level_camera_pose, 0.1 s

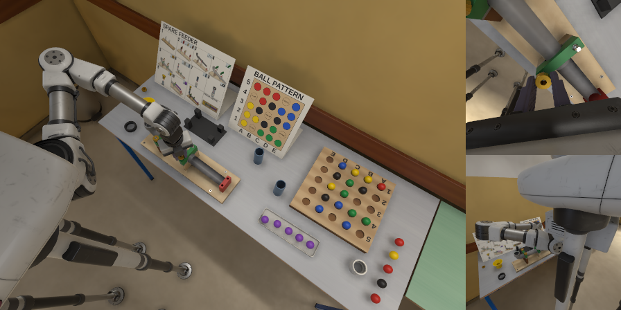R -211 875 446, -1 100 0, 92 0 40, 24. Base. Camera 1770, -1 89 46, 100 1 0
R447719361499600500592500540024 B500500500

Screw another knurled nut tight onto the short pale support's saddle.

R447720362500600500592500540000
